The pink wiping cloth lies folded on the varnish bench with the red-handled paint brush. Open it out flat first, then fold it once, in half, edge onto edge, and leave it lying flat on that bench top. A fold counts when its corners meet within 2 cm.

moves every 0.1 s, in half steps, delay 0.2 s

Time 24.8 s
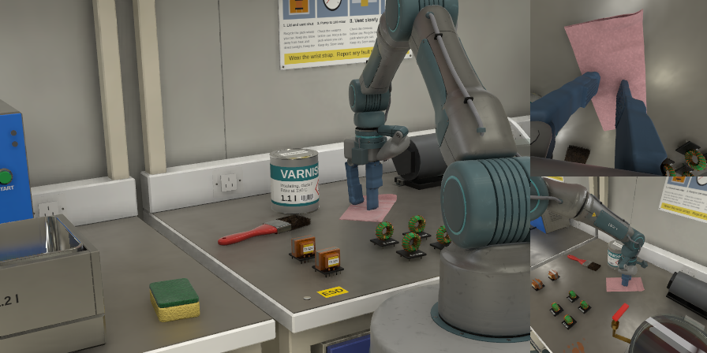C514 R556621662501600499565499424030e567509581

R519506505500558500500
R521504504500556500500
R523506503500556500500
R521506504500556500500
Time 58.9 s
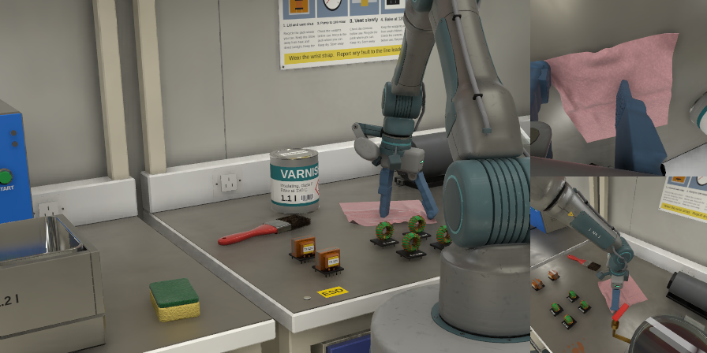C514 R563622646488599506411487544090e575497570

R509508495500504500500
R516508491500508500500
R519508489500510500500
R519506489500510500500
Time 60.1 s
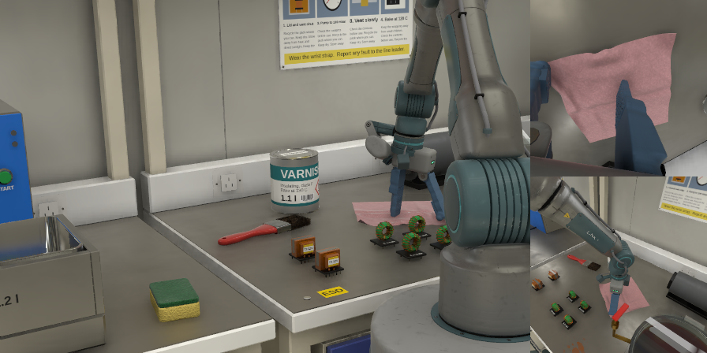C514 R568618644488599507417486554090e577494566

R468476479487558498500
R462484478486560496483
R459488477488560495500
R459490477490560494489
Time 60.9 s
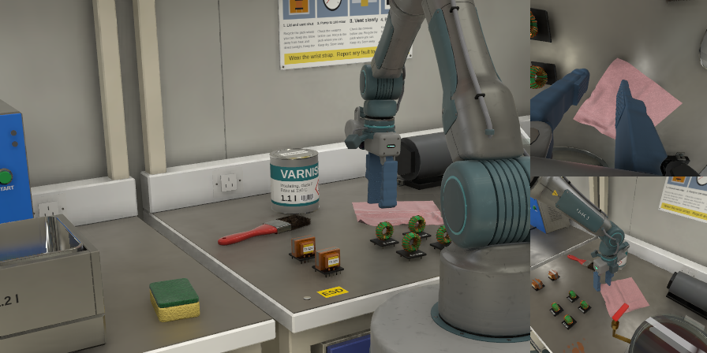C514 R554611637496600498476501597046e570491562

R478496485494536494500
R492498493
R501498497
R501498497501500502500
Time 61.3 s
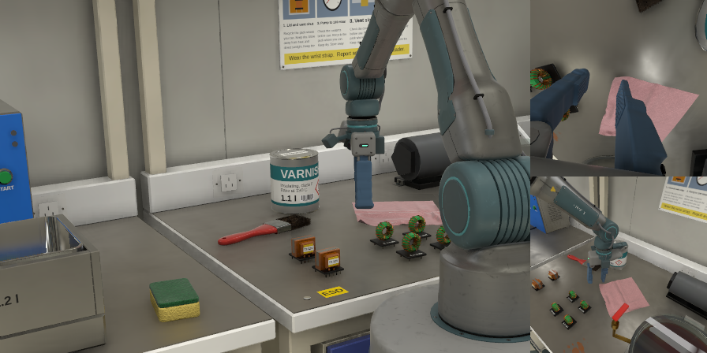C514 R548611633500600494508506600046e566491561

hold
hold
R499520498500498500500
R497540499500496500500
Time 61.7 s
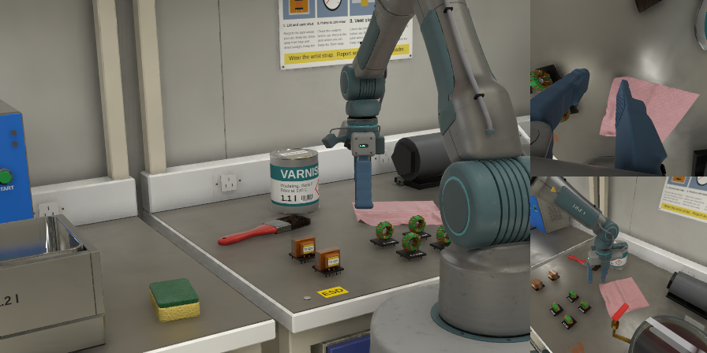C514 R548611633499600495508505600046e566491561

R496544498
R494534494
R493526492
R495522491
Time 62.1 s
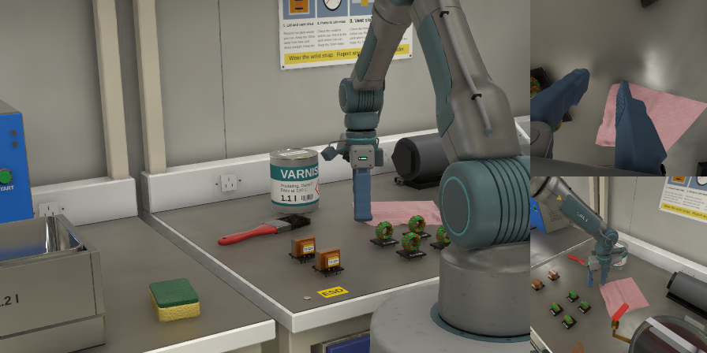C514 R547619633500600494507506600046e565494564

R499514494
hold
hold
hold
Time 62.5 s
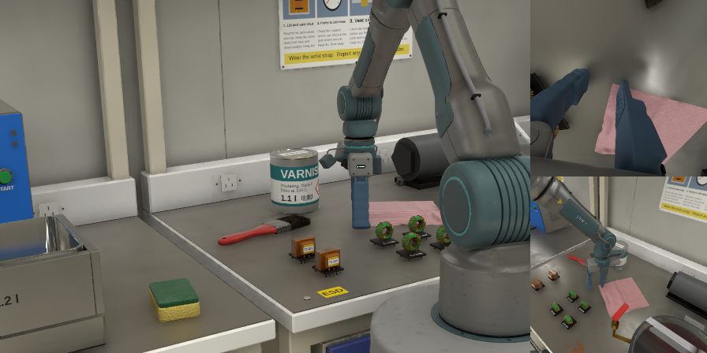C514 R546622633500600495507505600046e564495566

hold
R500488496
R505468497
R531454503
R562454508504500500500
R583468513
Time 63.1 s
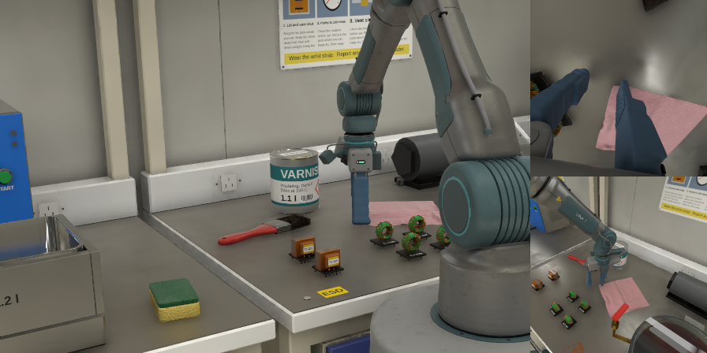C514 R548617633500600495506505600046e565493563

R589480516506500499503
R592490517506500499500
R591496515506500499500
R588508514504500500500
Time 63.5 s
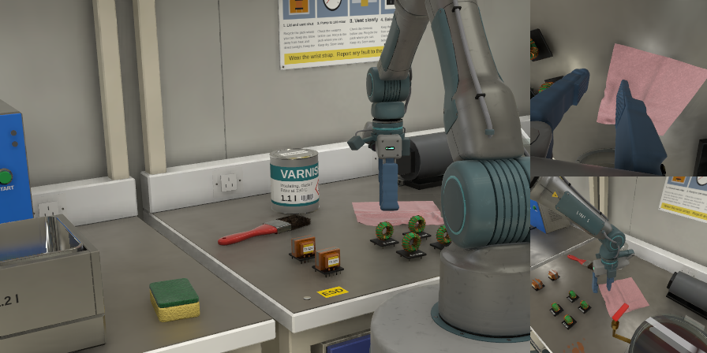C514 R564613636500600498506502600046e571491562

R580518515504500500500
R551516508503500498500
R519504501
R501496497
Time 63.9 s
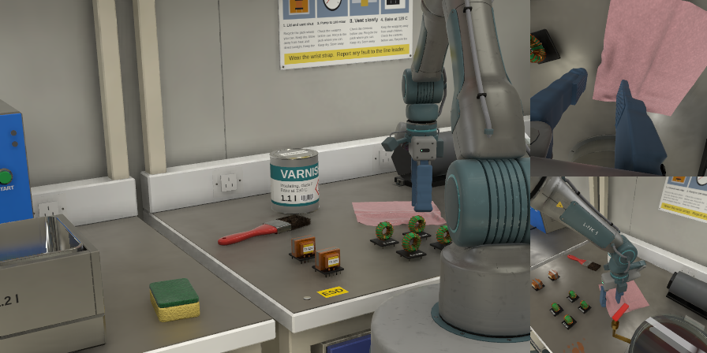C514 R582616639499600501507499600049e580492564

hold
R499502498502500499496
R499520498509500500500
R500538500513500499500
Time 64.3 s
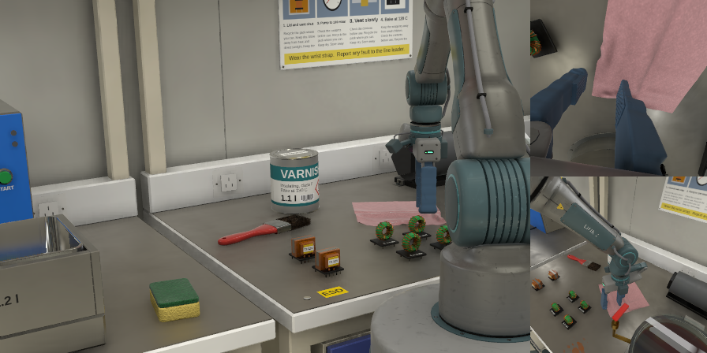C514 R582615639500600502506498600049e580492563

R502536499512500500500
R502524499
R501510497
hold
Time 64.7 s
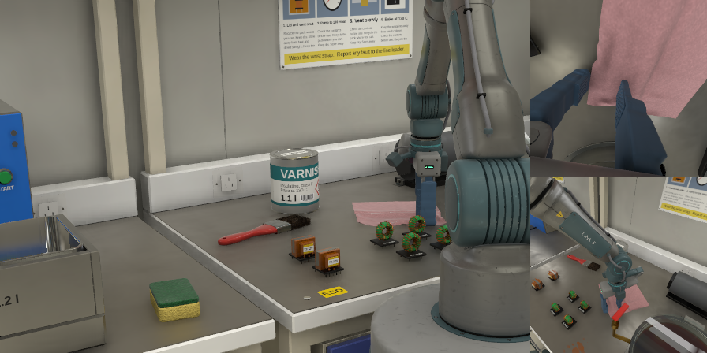C514 R582622640500600509506491599045e580493564

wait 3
R500506496500500500500
R500504496502500499500
hold
R501504497
hold
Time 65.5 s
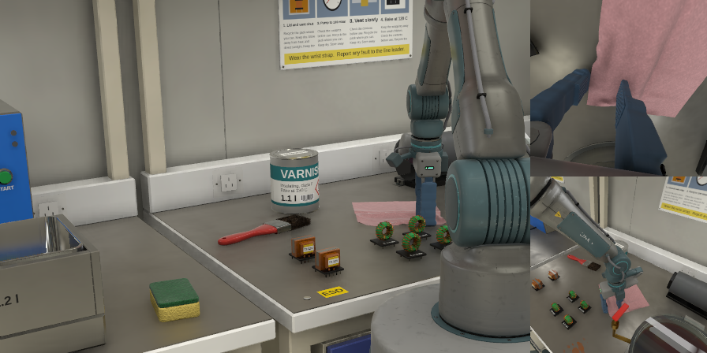C514 R582622640501599510506490599044e580492564

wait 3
R501504497500500500496
hold
R501504497500500500493
R501504497503500501500
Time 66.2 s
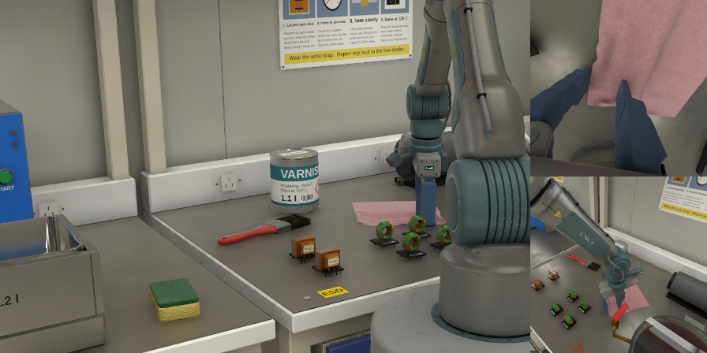C514 R582622640501599510506490599045e580492564

R501504497503500501496
R501504497504500500500
R501504497503500498496
R501504497504500500500
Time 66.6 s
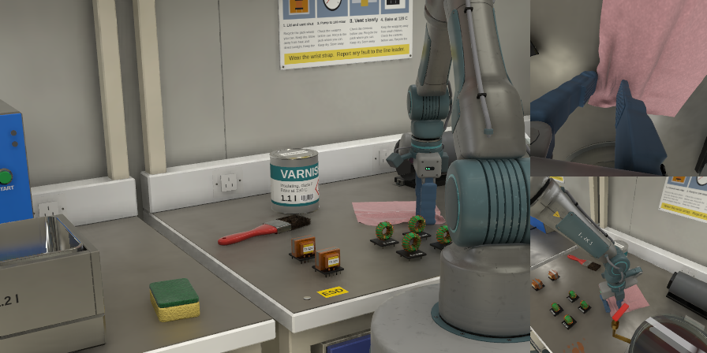C514 R582622640500599511506489599034e580492564

R500502496504500500496
R500504496507500501500
R501504497509500500496
R501502497509500500500
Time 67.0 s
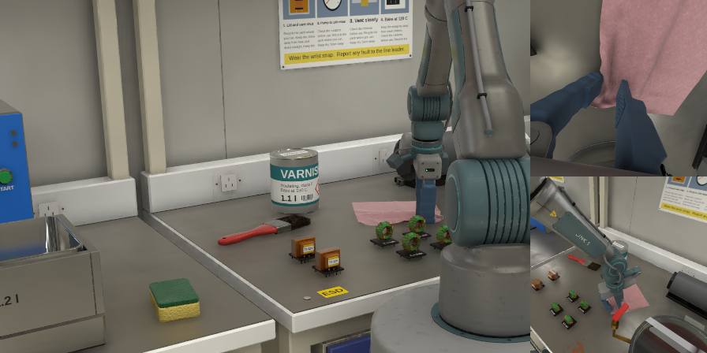C514 R582622640501599515506485599026e580491562

R500502496509500500500
R500502496506500499500
hold
hold
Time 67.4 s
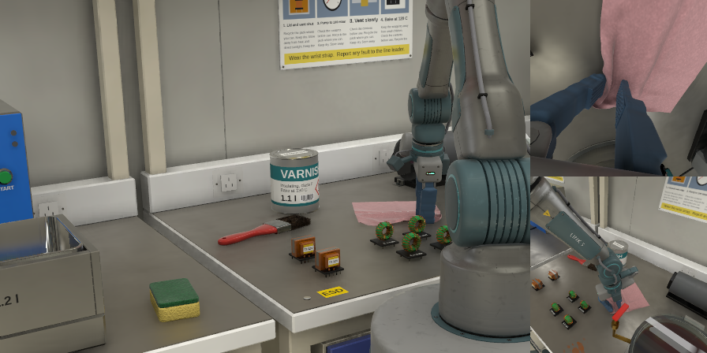C514 R582622640501598522506478597022e580490560

R501504497507500501495
R501504497513500499490
R501504497512500500500
hold
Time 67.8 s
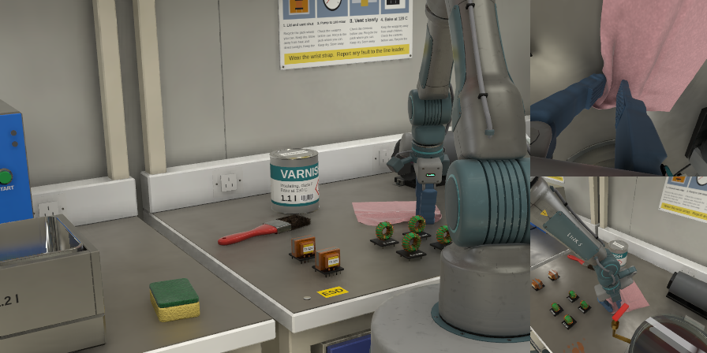C514 R582622640501597524506476597021e580489559

R500506500502500499500
hold
R501504502
R501502497503500501496
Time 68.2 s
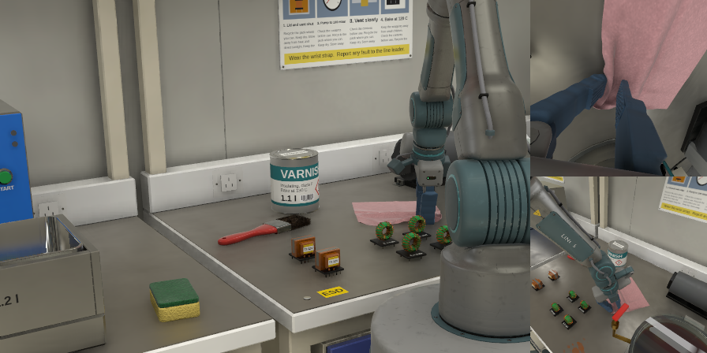C514 R582622639502596528506472596019e580488558

R501500497
R501498497500500500500
hold
R501498497500500500494
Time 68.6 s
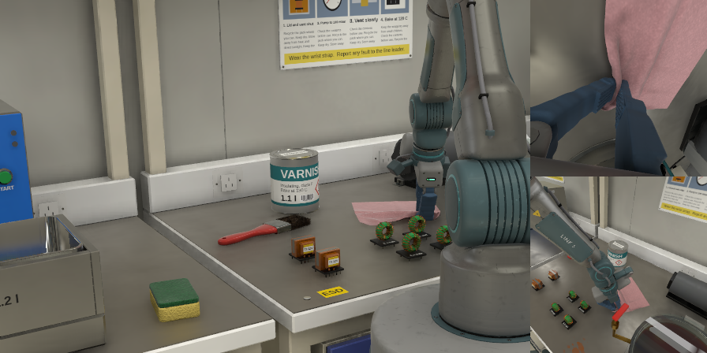C514 R582622640502595530506470595006e580488558

hold
hold
hold
hold
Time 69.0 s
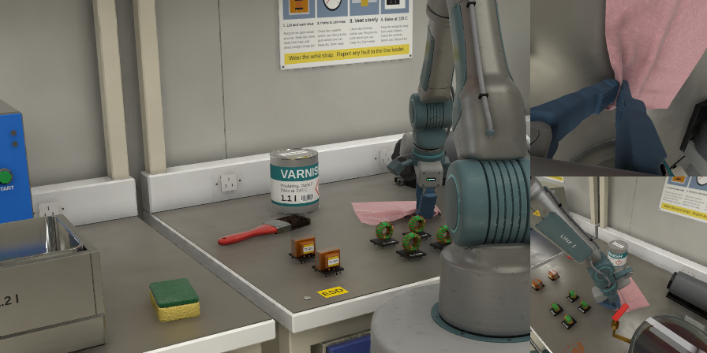C514 R582622640502595530506470595002e580488558

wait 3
R501486502493500499500
R502462508482500501500
R500456509480500502500
R500472504
hold
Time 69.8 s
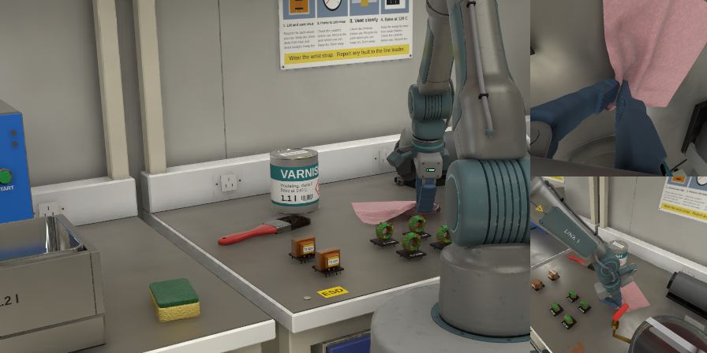C514 R582616641501598521506479598002e580488558

hold
hold
R502496499
R502482508496500500500
R502468520491500500500
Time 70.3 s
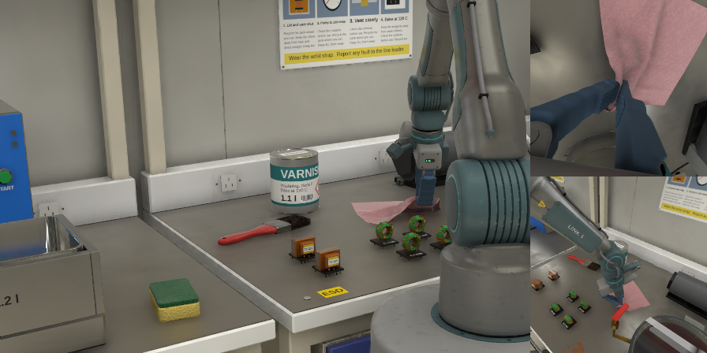C514 R582615641501598520506480598002e580488558

R503464533489500501500
R504472539489500501500
R504482544489500501500
R504490548491500500500
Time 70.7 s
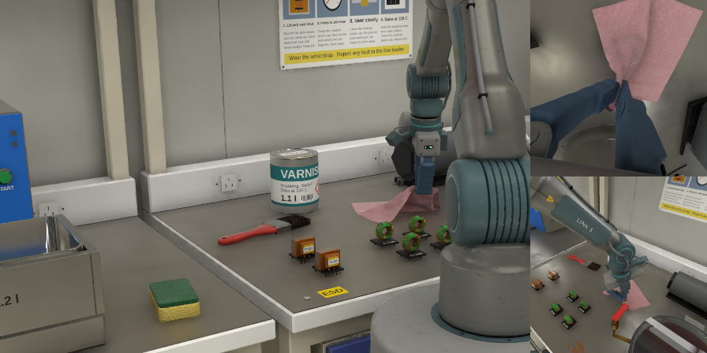C514 R582610646501599514506486599002e580489560

R503502551491500500500
R504512548491500500500
R503520542489500501500
R504524535491500500500
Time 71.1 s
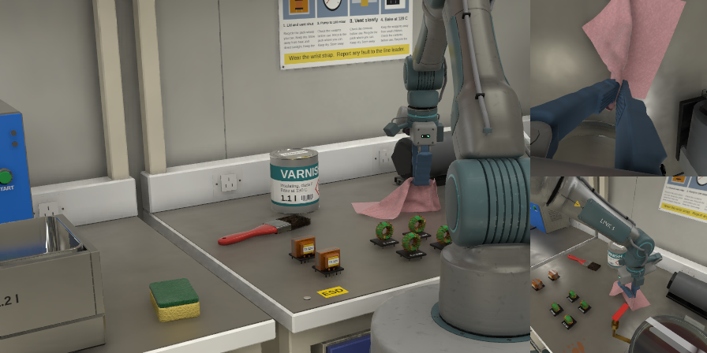C514 R583609657500600506506494600002e580496568

R502526529491500500500
R502524520491500500500
R501514511
hold
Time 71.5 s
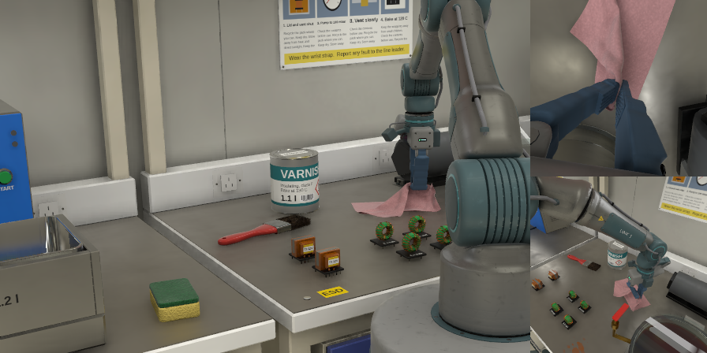C514 R583615664500600499506501600002e581506579

R501496497500500500500
hold
hold
R504506502506492499500
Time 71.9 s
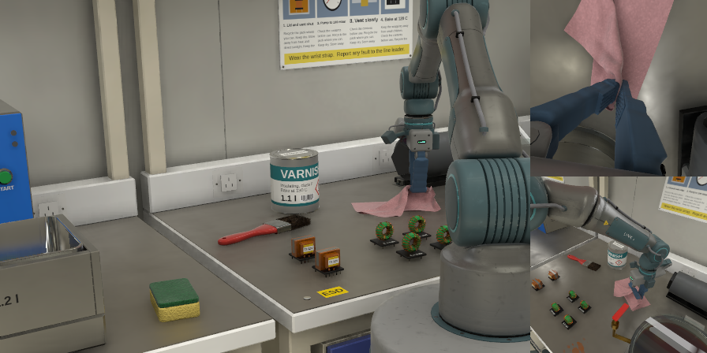C514 R583616665500600497506503600002e581509582

R504514507513486499500
R502516508512488500500
R501514506504496500514
R502508503
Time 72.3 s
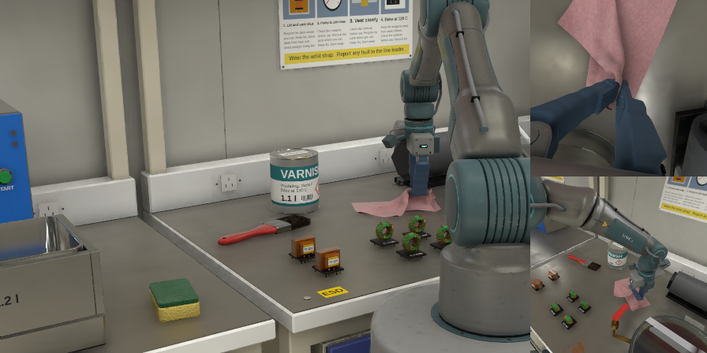C514 R584619666500600503500497600002e581508581

hold
R501496497
hold
R500496500
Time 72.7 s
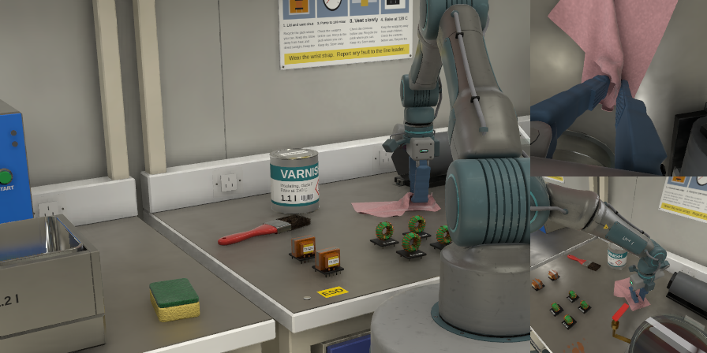C514 R584620667500600503500497600016e581509582

R500492504
R500484504
R502478503
R500482500
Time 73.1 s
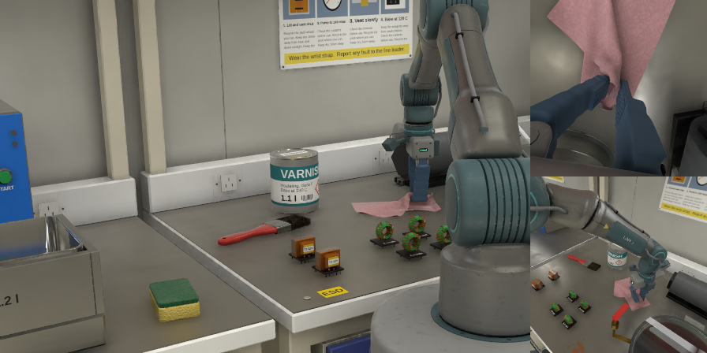C514 R584619668500600503500497600016e581509582

R502492499
hold
hold
R501470497
R498444497500496500507
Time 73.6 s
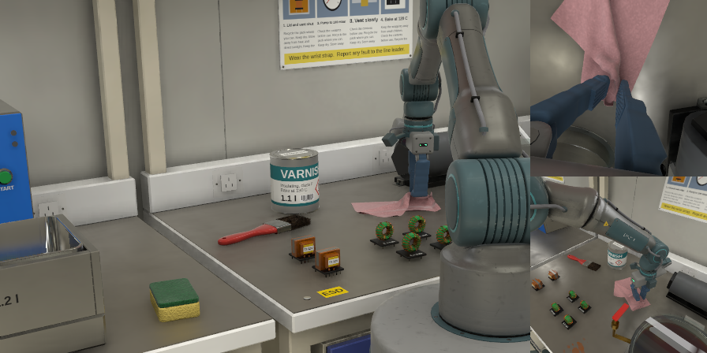C514 R584617668500600503500497600016e581509582

R489438488501474502500
R476456477501452502515
R463476468498440501500
R457488465500438500507
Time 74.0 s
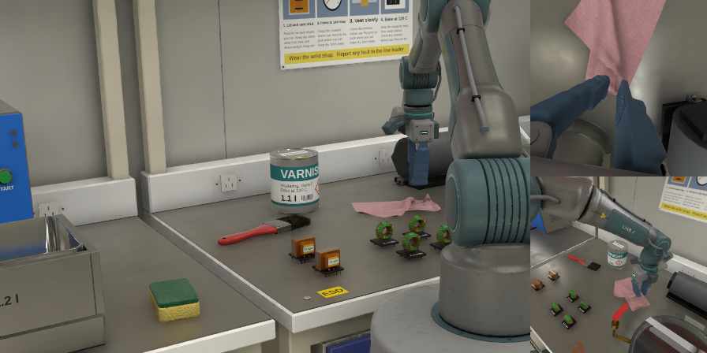C514 R582608667499600503488497599022e580504577

R456496463501438502500
R458498462501438502507
R458502462501438502500
R458508462501438502500
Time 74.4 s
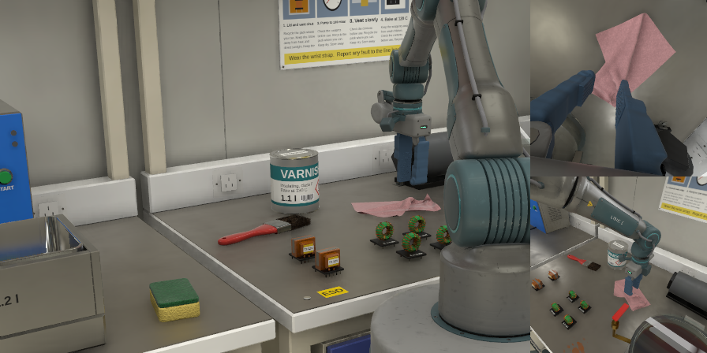C514 R573606660498600503446496584042e576499572

R458512462501438502500
R462516466501442502500
R477512479501462502500
hold
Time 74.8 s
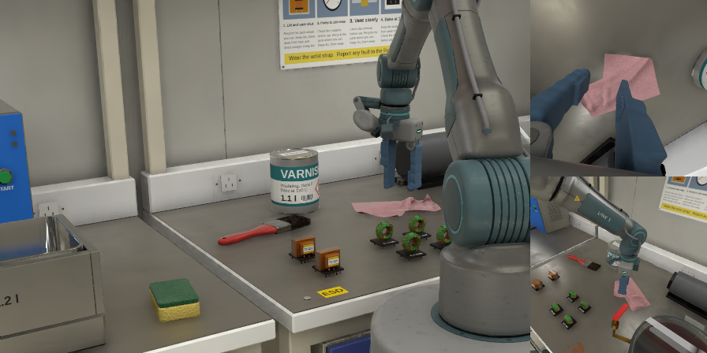C514 R564609653496600503415495553045e573496569

hold
hold
R493526492502492503500
R487552489502486508500
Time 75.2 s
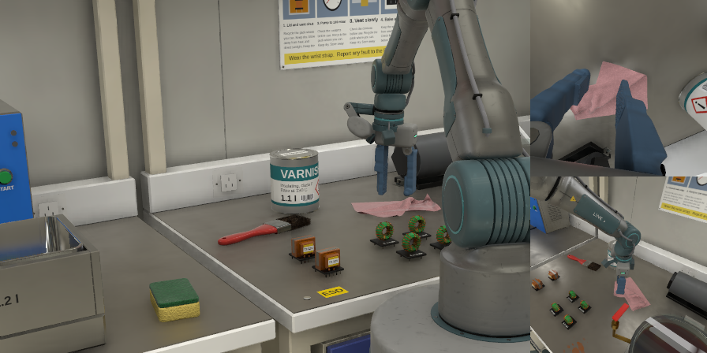C514 R562610651495600503410495543045e573496568

R490556490502490508500
R498538497503496505500
R501524497
R501518497501500502500
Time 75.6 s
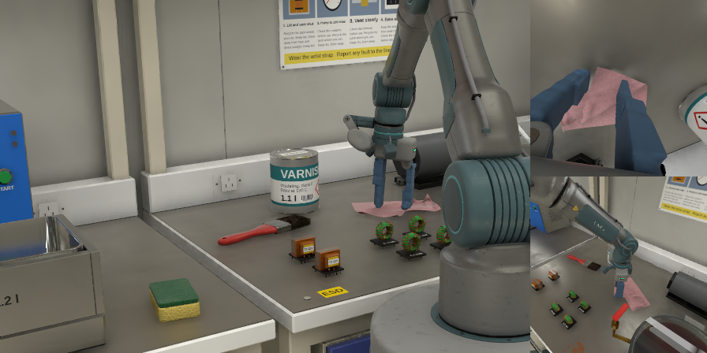C514 R560618650491600503408491537045e573498571

hold
R501508497
hold
hold
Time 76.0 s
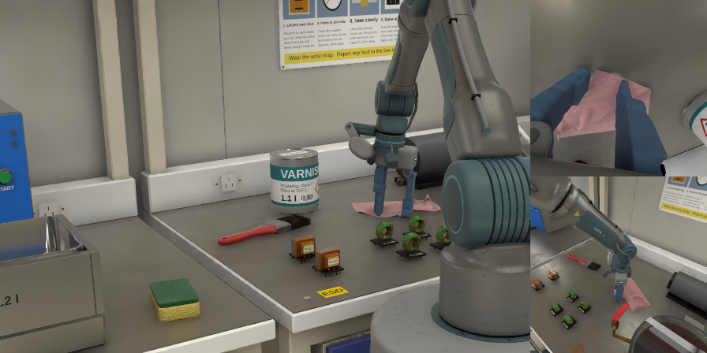C514 R560622650490599504407489536045e573499572

hold
R501506497
R501504497499500498497
hold
R501504497498500501493
R501504497499500503500
R501504497499500503496
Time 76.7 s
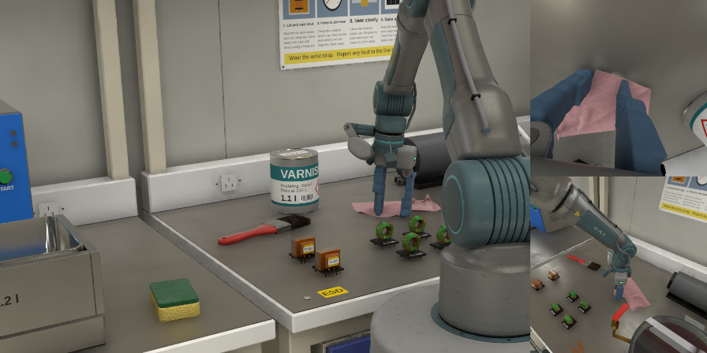C514 R560622650491600504407490536038e573499572

R501504497502500503500
R501504497500500504496
R501504497500500504500
R501504497501500506496
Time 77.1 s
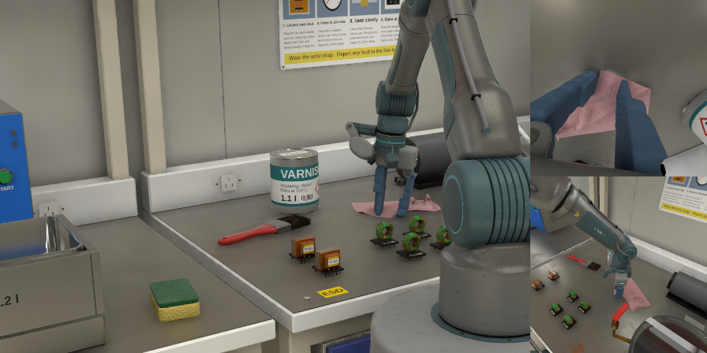C514 R560622650489599505408488536030e573499572

R500504496502500508500
R502504495502500508496
R500504496502500508500
R500504496503500510500
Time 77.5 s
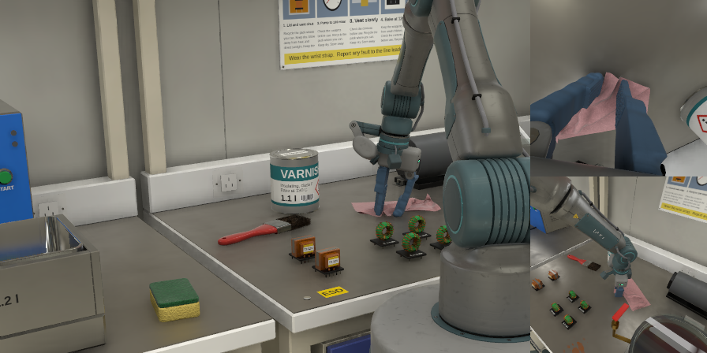C514 R560622650484598507408482536022e575499572

hold
hold
R500504496498500501500
hold
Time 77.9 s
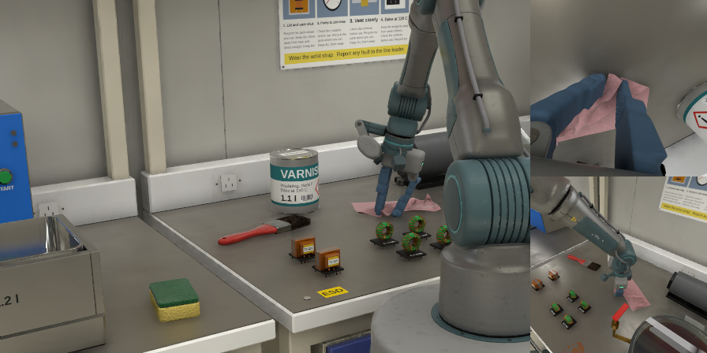C514 R560622650480598509409478535022e576498571

hold
R500504496502500508495
R500504496503500514490
R502504496502500512500
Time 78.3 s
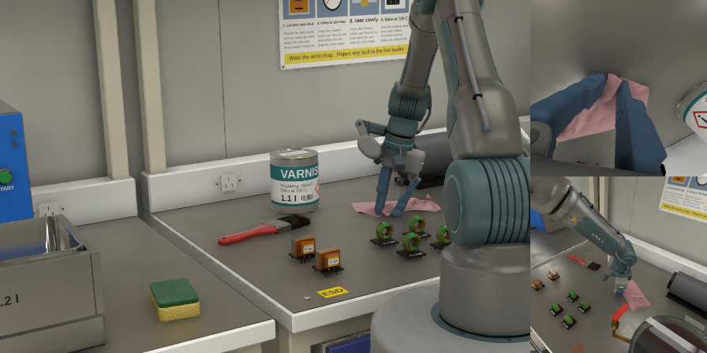C514 R560622650479597509409477535022e576498571

R500504496501500506488
R500502496
R500500496500500500493
R500498496
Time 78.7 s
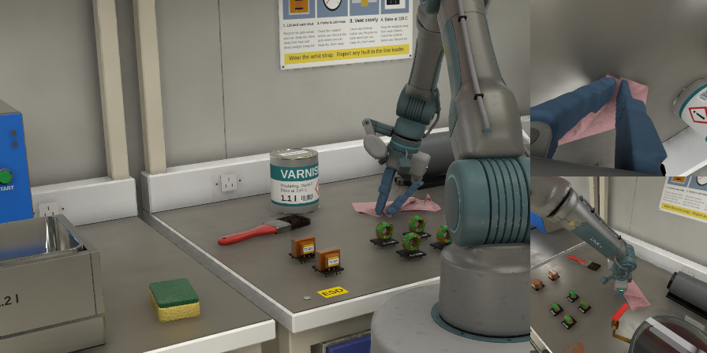C514 R561621650472595512411470535007e579498571

hold
hold
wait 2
R499496498499500498500
R496480500494500490500
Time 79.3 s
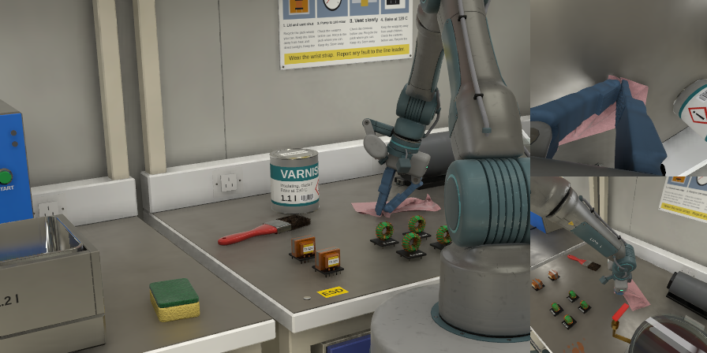C514 R560621650473595511411470535000e579498570

R492464502492500482500
R494468501494500485500
R499486498
R502496499
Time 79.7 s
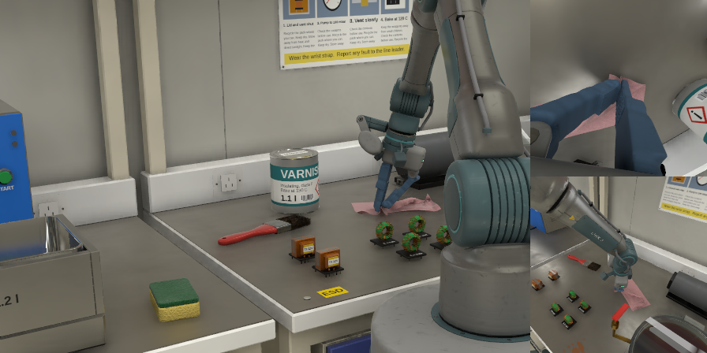C514 R559617650480598508409479536000e575497569

hold
hold
hold
hold
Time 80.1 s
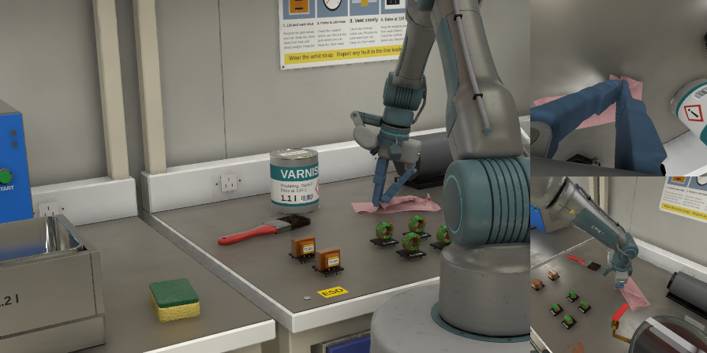C514 R559617650481598507409480536000e575497569

hold
R502496499500504500500
R499490503497518502500
R496482509492534502500
R494480515489544504500
R494482517489546504500
